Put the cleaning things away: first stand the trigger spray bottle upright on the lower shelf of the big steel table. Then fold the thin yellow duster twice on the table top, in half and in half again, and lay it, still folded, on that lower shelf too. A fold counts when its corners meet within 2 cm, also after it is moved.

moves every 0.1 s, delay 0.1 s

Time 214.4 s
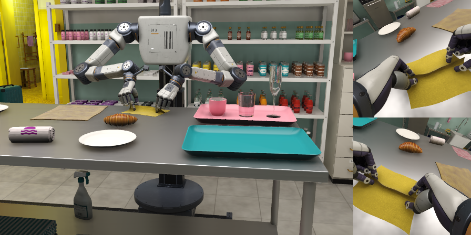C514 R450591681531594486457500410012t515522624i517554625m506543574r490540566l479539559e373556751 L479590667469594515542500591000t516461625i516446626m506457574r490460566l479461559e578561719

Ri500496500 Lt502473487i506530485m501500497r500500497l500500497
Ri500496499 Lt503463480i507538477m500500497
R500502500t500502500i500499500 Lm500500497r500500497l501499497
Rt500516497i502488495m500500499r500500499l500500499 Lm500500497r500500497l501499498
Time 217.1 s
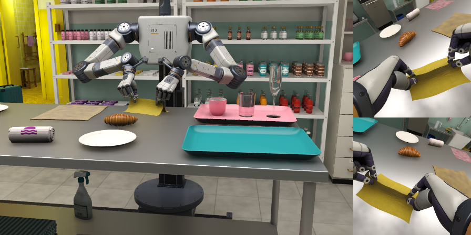C514 R449579680532594489457504410000t515532624i517547624m506545562r490543555l478542551e373553747 L479580667471594518543496590000t516461624i517447626m506455563r490457556l478458551e577558714

R505476513509498495500 L505476515510499495500
R505482516510498495500 L505482518510499495500t504465481
R505487516510498496500 L505487517509499495500
R504492512508499497500 L505492513507499496500
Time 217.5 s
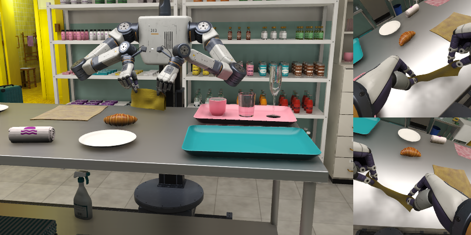C514 R451569686538593500460517410000t515532624i517547624m506545562r490543555l478542551e372550743 L481569672475593529541483590000t516461624i517447626m506455563r490457556l478458551e575554708

R503494509506499497500 L504494510506499497500
R502497505
L500499502
hold
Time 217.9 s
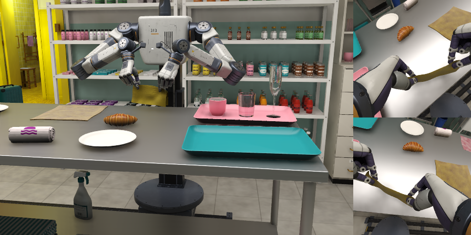C514 R452566690541591509462526411000t515532624i517547624m506545562r490543555l478542551e373549741 L483566677479591536539474589000t516460624i517447626m506455563r490457556l478458551e574552707

hold
hold
hold
hold
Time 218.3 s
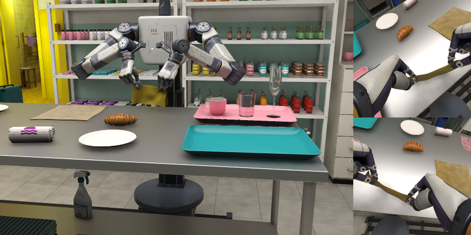C514 R452566690541591509462526411000t515532624i517547624m506545562r490543555l478542551e373549741 L483567677479591536539474588000t516460624i517447626m506455563r490457556l478458551e574552707

hold
hold
hold
hold
